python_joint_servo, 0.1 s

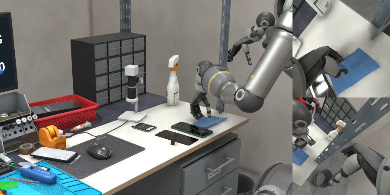R joints 21 -2 -35 136 -17 -115 25, 431 -26 982, 0 0 -100, 100 0 0, 81, tips 13 -10 103, 18 89 104, 3 90 105, -11 90 102, -24 88 86. L joints 23 21 -28 98 22 -95 29, 471 149 771, -50 0 -87, -87 0 50, 20, tips 12 -23 105, 17 -56 105, 3 -56 105, -10 -56 102, -23 -57 91. Torso joints 263. Camera -411 1478 1344, 65 -70 -30, -74 -68 0
right.servo_j([0.360, -0.029, -0.615, 2.369, -0.298, -2.005, 0.434])
right.gripper.move(0.081)
right.move_thumb(0.013, -0.010, 0.103)
right.move_index(0.018, 0.089, 0.104)
right.move_middle(0.003, 0.090, 0.105)
right.move_ring(-0.011, 0.090, 0.102)
right.move_little(-0.024, 0.088, 0.086)
left.servo_j([0.407, 0.364, -0.484, 1.707, 0.387, -1.650, 0.503])
left.gripper.move(0.020)
left.move_thumb(0.012, -0.023, 0.105)
left.move_index(0.017, -0.056, 0.105)
left.move_middle(0.003, -0.056, 0.105)
left.move_ring(-0.010, -0.056, 0.102)
left.move_little(-0.023, -0.057, 0.091)
torso.move(0.263)

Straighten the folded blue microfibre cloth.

left.servo_j([0.427, 0.367, -0.482, 1.729, 0.398, -1.679, 0.492])
left.gripper.move(0.024)
left.move_thumb(0.012, -0.022, 0.105)
left.move_index(0.017, -0.057, 0.105)
left.move_middle(0.003, -0.057, 0.105)
left.move_ring(-0.010, -0.057, 0.102)
left.move_little(-0.023, -0.059, 0.091)
